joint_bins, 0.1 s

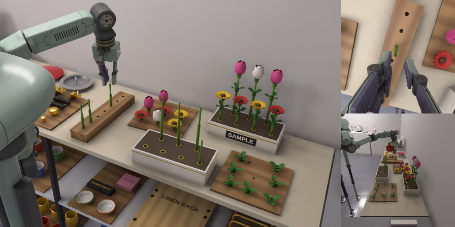R joints -51 103 76 91 82 99 126, 780 40 159, 13 2 -99, 20 -98 0, 20. Torso joints 603. Base. Camera -257 -557 799, 79 27 -55, 35 -94 4

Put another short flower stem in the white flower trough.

128 128 128 127 128 128 129 42 128 128 128 128
